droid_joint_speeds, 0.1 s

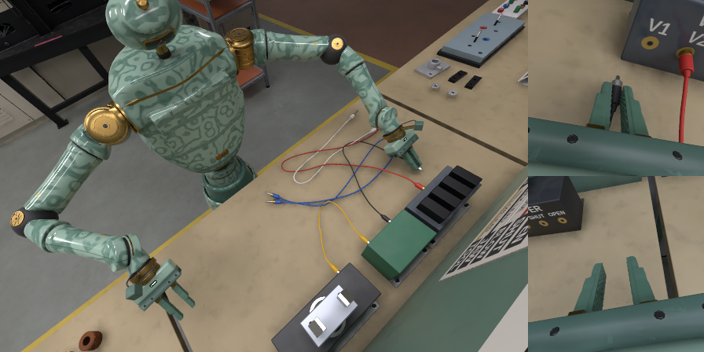R joints 46 74 -50 117 -155 54 33, 552 -358 952, 76 9 -64, 12 -99 0, 28. L joints 86 55 -119 62 17 -6 -87, 665 496 835, 79 2 -61, 3 -100 0, 12. Torso joints 308. Base. Camera 787 -143 1596, -52 24 -82, 62 77 -17

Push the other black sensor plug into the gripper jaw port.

[0.00, -0.01, 0.00, 0.00, 0.00, 0.01, 0.00, 0.75, 0.84, 0.07, -0.69, 0.68, 0.44, -0.42, 0.08, 1.00, 0.000, 0.000, 0.000, 0.00]
